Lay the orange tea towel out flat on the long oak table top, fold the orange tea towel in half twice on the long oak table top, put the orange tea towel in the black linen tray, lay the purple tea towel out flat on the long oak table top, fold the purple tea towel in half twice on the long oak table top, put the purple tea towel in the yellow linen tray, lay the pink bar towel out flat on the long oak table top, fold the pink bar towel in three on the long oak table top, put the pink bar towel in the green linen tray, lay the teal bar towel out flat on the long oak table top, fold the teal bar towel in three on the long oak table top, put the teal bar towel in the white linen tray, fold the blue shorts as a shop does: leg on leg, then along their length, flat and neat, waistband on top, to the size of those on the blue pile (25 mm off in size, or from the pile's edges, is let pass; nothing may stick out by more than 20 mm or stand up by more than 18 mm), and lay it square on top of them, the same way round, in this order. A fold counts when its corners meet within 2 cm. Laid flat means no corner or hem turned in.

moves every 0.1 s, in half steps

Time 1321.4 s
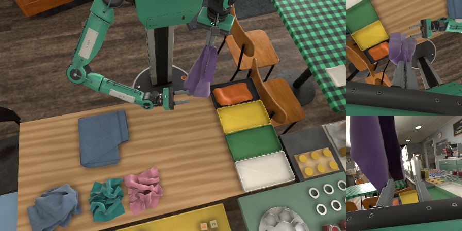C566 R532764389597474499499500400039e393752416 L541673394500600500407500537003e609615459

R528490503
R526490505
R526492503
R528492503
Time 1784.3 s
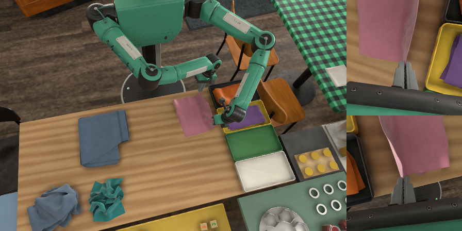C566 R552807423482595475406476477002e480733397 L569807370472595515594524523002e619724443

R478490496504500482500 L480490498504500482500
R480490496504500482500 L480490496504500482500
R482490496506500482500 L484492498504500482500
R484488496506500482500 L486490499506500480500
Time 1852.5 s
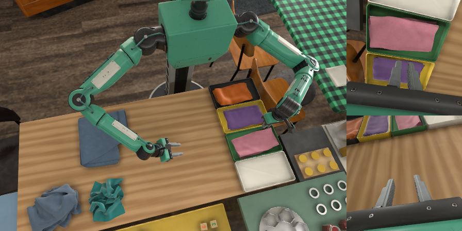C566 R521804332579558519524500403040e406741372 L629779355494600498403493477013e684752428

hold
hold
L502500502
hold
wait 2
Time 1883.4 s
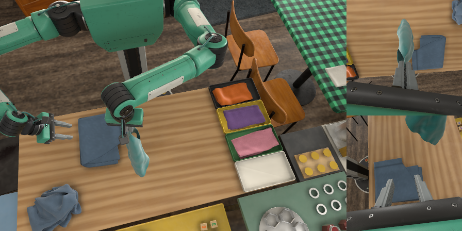C566 R403739332561578515523500403042e307690394 L470697320500600499400500507002e541661379

R535528511504500476500 L531498531502514500500
R531530511506502477500 L529498531500516500500
R531530509506502477500 L527498529500516500500
R533530509504500478500 L527498529500516500500
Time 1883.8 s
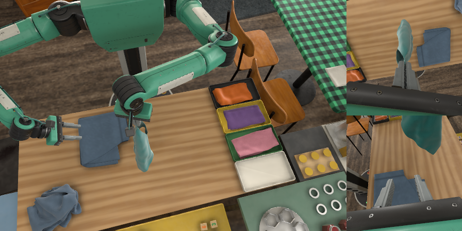C566 R410746334573566518523500403042e308693393 L476697326500600499402500519002e549661381

R535530510504500478500 L527498529500516500500
R535528510504500476500 L527498529500514500500
R533526511506500477500 L529498529500514500500
R533528509506500478500 L529496529500516500500
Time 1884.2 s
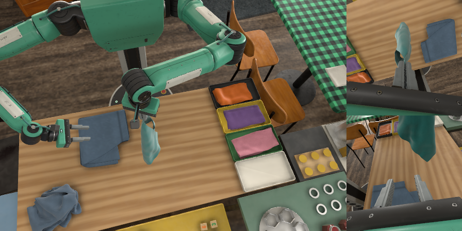C566 R417752336583552520523500403042e309698390 L482697331500600499404500529002e557662384

R533530509504500478500 L529496529500516500500e528492519
R533528507504502476500e516528479 L529498527500516500500e528478523
R531526509504500476500 L529498529502516500500e530484521
R533522511504500478500 L531496533502516500500
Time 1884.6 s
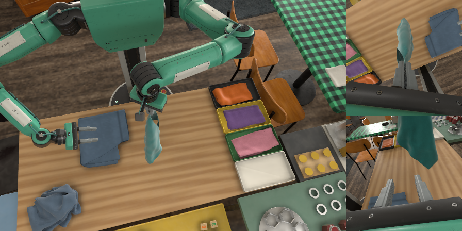C566 R424759337591536522523500403042e313704386 L488697337500600499409500541002e564659389

R537522514506500480500 L533498535500516500500
R539520512504500482500 L533496533500516500500
R539518512504500482500 L533496533500518500500
R537518512504500480500 L533498533500518500500
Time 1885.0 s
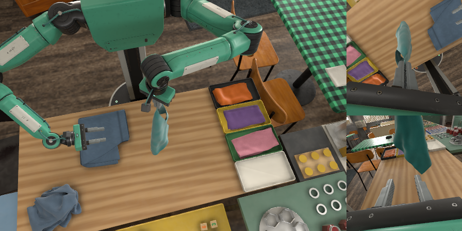C566 R431764339595522523523500403042e317711383 L494697343500600499415500552002e571660393

R537520512504500480500 L535500534500516500500
R537520512504502482500 L533500533500516500500
R537520512506500482500 L533498535500518500500
R537520510504500480500 L533498535500518500500
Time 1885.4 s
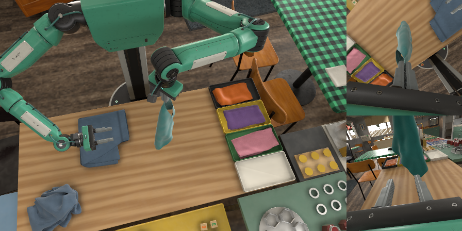C566 R439768341597508523523500403042e322721381 L501697350500600499422500562002e579662398

R539518510504500480500 L533496535502518500500
R537518512504502482500e533544487 L533496535502516500500
R533518511504500482500 L531496533500516500500e527494531
R521510508503500488500 L520498522e516488522
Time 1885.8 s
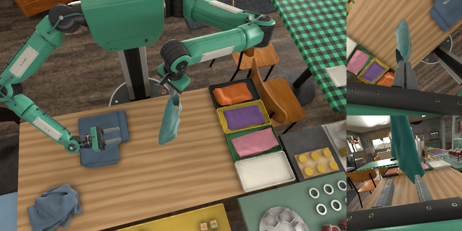C566 R447773342597493523523500403042e328731379 L508697356500600500430500572002e586663404

R508502505
hold
hold
hold
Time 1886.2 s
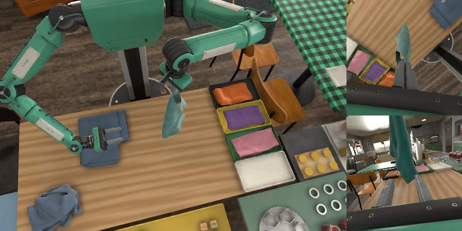C566 R448773343597491523523500403042e329732379 L509696357500600500431500572002e586662405

hold
hold
hold
hold
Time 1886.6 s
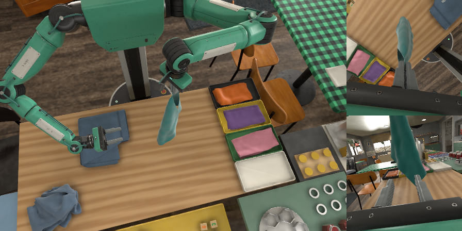C566 R448773343597491523523500403042e329732379 L509696357500600500431500572002e586662405

B497505500
B490515500
B481526500
B474536500
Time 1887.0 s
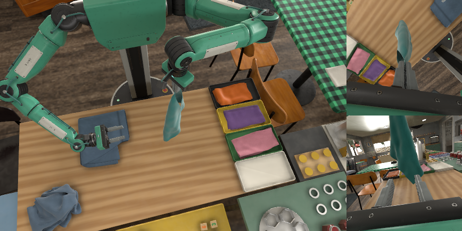C566 R451774347597491523523500403042e334732384 L512697361500600500431500572002e591662411

B469544500
B466549500
B465549500
B468546501
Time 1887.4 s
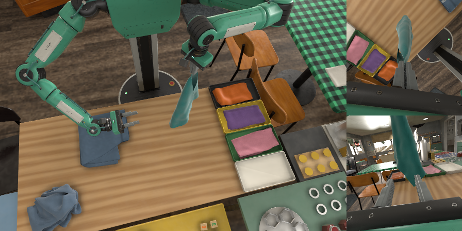C566 R469773367597491523523500403042e350732402 L530696382499600499431500572002e607662429

B472540501
B478531500
B486519500
hold
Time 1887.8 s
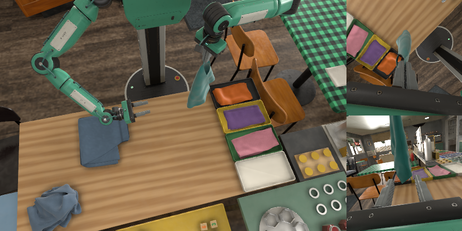C566 R480773380597492523523500403042e361732415 L542696395499600499431500572002e618662442

hold
hold
hold
hold
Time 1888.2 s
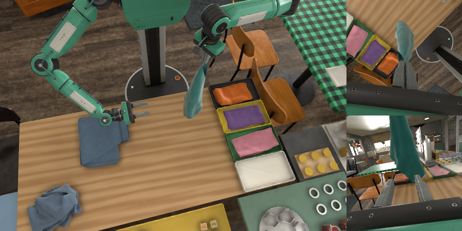C566 R479774378597491523523500403042e361732415 L540697393500600500431500572002e618662442

hold
hold
hold
hold
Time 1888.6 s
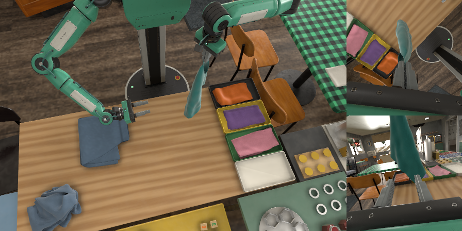C566 R480773379597491523523500403042e361732415 L541696394499600499431500572002e618662442

L500498502
hold
hold
hold
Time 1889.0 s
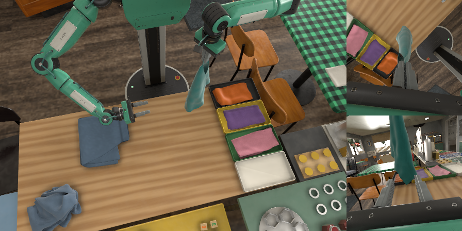C566 R479773379597491523523500403042e361732415 L541696394500600500431500572002e618662442

hold
hold
hold
hold
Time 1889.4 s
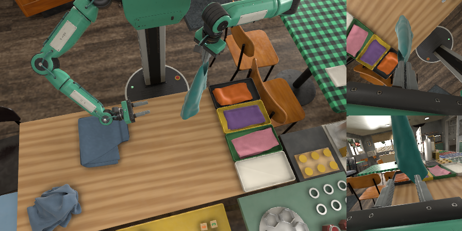C566 R479773379597491523523500403042e361732415 L541696394500600500431500572002e618662442

hold
hold
hold
hold
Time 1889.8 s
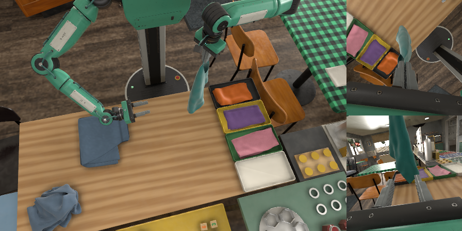C566 R479773379597491523523500403042e361732415 L541696394500600500431500572002e618662442

hold
hold
hold
hold
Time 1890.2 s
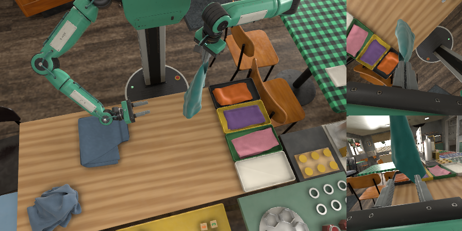C566 R479773379597491523523500403042e361732415 L541696394500600500431500572002e618662442

hold
hold
hold
hold
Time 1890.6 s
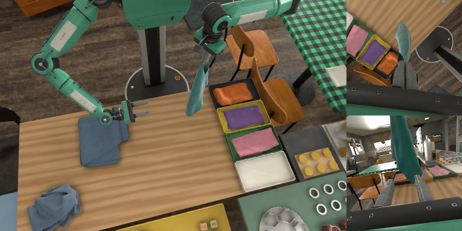C566 R479773379597491523523500403042e361732415 L541696394500600500431500572002e618662442

hold
hold
hold
hold
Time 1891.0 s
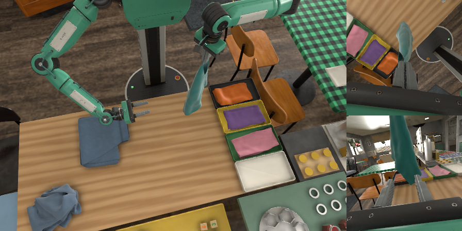C566 R479773379597491523523500403042e361732415 L541696394500600500431500572002e618662442

hold
hold
hold
hold
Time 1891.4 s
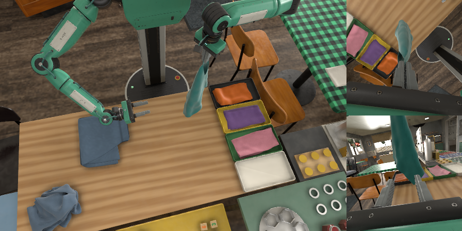C566 R479773379597491523523500403042e361732415 L541696394500600500431500572002e618662442

hold
hold
hold
hold
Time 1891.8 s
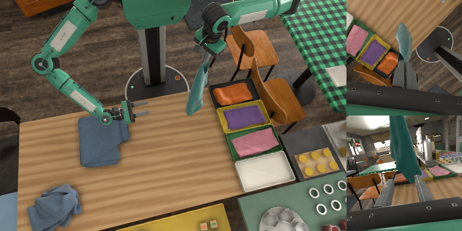C566 R479773379597491523523500403042e361732415 L541696394500600500431500572002e618662442

hold
hold
hold
hold
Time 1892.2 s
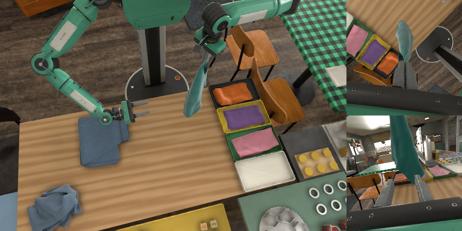C566 R479773379597491523523500403042e361732415 L541696394500600500431500572002e618662442

hold
hold
hold
hold
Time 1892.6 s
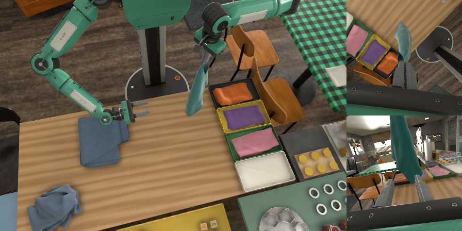C566 R479773379597491523523500403042e361732415 L541696394500600500431500572002e618662442

hold
hold
hold
hold
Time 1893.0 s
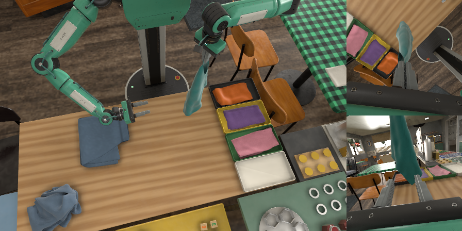C566 R479773379597491523523500403042e361732415 L541696394500600500431500572002e618662442

hold
hold
hold
hold
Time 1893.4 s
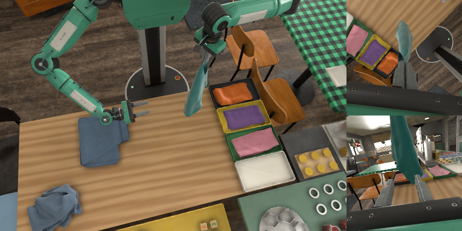C566 R479773379597491523523500403042e361732415 L541696394500600500431500572002e618662442

hold
hold
hold
hold
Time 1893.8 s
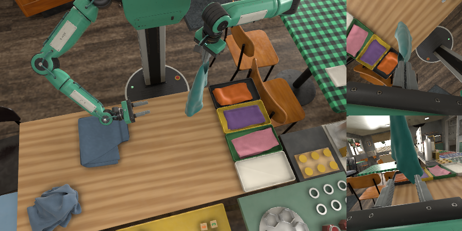C566 R479773379597491523523500403042e361732415 L541696394500600500431500572002e618662442

hold
hold
hold
hold
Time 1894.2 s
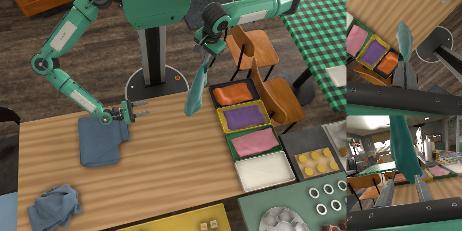C566 R479773379597491523523500403042e361732415 L541696394500600500431500572002e618662442

hold
hold
hold
hold
hold
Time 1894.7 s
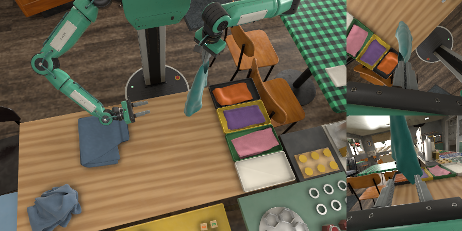C566 R479773379597491523523500403042e361732415 L541696394500600500431500572002e618662442

hold
hold
L502498504500512500500
L502498504500522500500
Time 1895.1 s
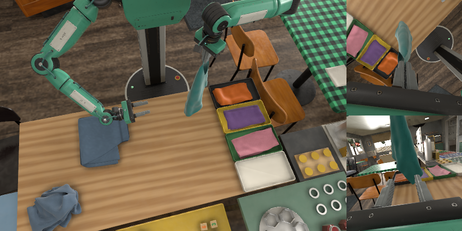C566 R479773379597491523523500403042e361732415 L541696394500600500433500575002e618662442

L500500502500526500500
L500500502500528500500
L502498504500528500500
L502498504500528500500
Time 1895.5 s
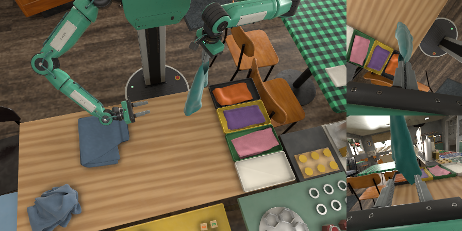C566 R479773379597491523523500403042e361732415 L540696394500600500450500586002e618663441

L502498504500528500500e500492502
L502500502500528500500e499478508
L502498502498526500500e499484506
L500498502498526500500
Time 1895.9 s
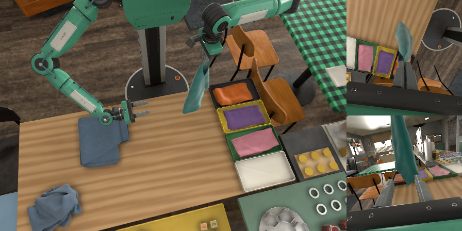C566 R479773379597491523523500403042e361732415 L541697394500600500468500595002e618661443

L502496502500528500500
L502498504500528500500
L500500504500526500500
L500500504500526500500
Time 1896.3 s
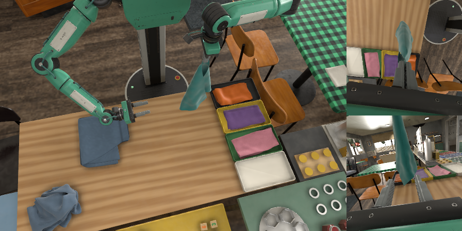C566 R480773379597491523523500403042e361732415 L541696394500600500488500599002e618662442

L500498504500528500500
L502498502500528500500
L502498502500528500500
L502498502500526500500e498490504
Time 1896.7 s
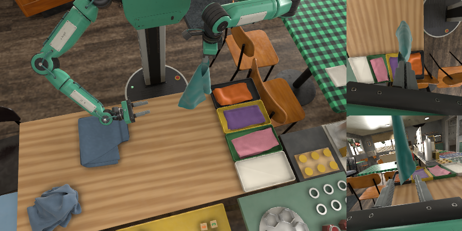C566 R479773379597491523523500403042e361732415 L540696394500600500509500600002e618664441

L502498504500526500500e499476510
L502496504500528500500e499484506
L500498504500528500500
L502500502500526500500
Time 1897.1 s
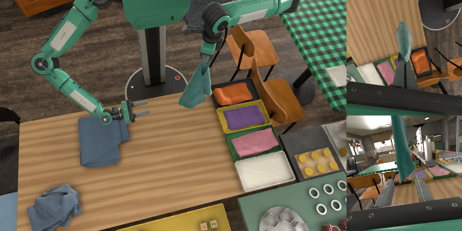C566 R479773379597491523523500403042e361732415 L540696394500600500529500596002e618660443

L502498502500526500500
L500498504500528500500
L500498504498528500500
L500498504498528500500
